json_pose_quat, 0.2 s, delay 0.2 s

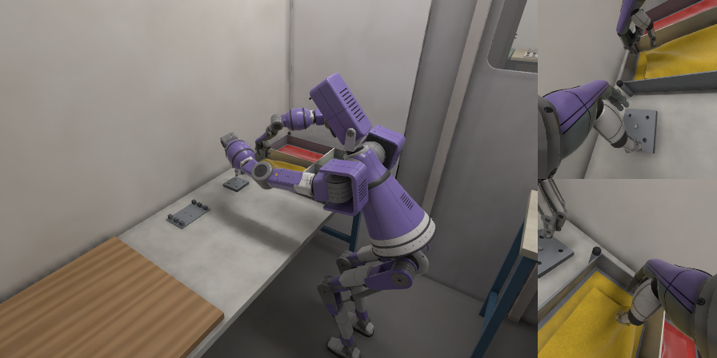R 704 -159 896, -11 -1 -99, 99 6 -11, 28, tips 15 17 124, 15 77 125, 6 43 74, -10 40 66. L 700 67 904, -6 8 -99, -58 81 10, 70, tips 15 -4 125, 21 -89 125, 4 -89 125, -13 -90 122. Base. Camera -335 1154 1760, 52 -68 -52, -80 -60 -2
{"right": {"position": [0.704, -0.159, 0.896], "rotation": [0.035, -0.686, -0.726, 0.040], "gripper": 0.028, "thumb": [0.015, 0.017, 0.124], "index": [0.015, 0.077, 0.125], "middle": [0.006, 0.043, 0.074], "ring": [-0.010, 0.040, 0.066]}, "left": {"position": [0.700, 0.067, 0.904], "rotation": [0.016, 0.308, -0.950, -0.048], "gripper": 0.070, "thumb": [0.015, -0.004, 0.125], "index": [0.021, -0.089, 0.125], "middle": [0.004, -0.089, 0.125], "ring": [-0.013, -0.090, 0.122]}, "base": [0.000, 0.000, 0.000]}

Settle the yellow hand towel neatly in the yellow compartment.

{"right": {"position": [0.701, -0.129, 0.883], "rotation": [0.046, -0.676, -0.734, 0.048], "gripper": 0.037, "thumb": [0.015, 0.009, 0.124], "index": [0.015, 0.084, 0.125], "ring": [-0.010, 0.040, 0.065]}}
